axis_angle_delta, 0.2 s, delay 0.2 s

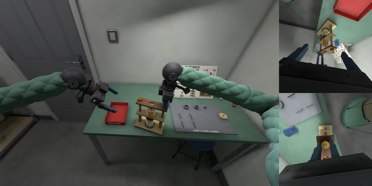R 554 -203 250, 1 1 -100, -95 31 -1, 25. L 559 70 304, 9 -65 -75, 99 -3 15, 109. Base. Camera 147 -10 690, 76 -9 -64, -12 -99 0

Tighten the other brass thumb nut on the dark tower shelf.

right position: 0.0 -0.1 0.1; rotation: 0.00 0.00 -1.00 37.9; gripper: 2.0
left rotation: 0.97 -0.25 0.01 0.1
base: 0.0 0.0 0.0
